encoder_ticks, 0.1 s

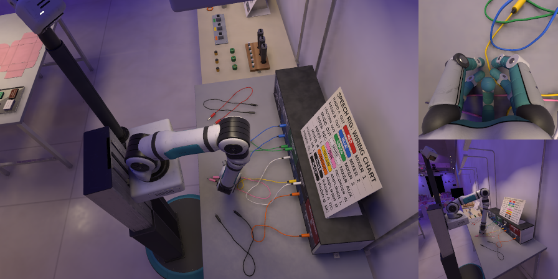R joints 18 65 128 -73 -44 125, 388 72 865, 23 63 -74, 33 -77 -55, 22, tips 0 -25 147, 23 -8 146, 8 7 146, 12 -17 93, -15 -3 144. Torso joints 876. Base. Camera 286 -592 2225, 2 54 -84, 96 -23 -13
2250,2793,3503,1216,1543,3472,22,0,-25,147,23,-8,146,8,7,146,12,-17,93,-15,-3,144,876,0,0,2048

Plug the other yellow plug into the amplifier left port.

2199,2788,3499,1241,1538,3487,26,0,-25,147,23,-8,146,14,9,147,12,-17,93,-25,-8,148,876,0,0,2048
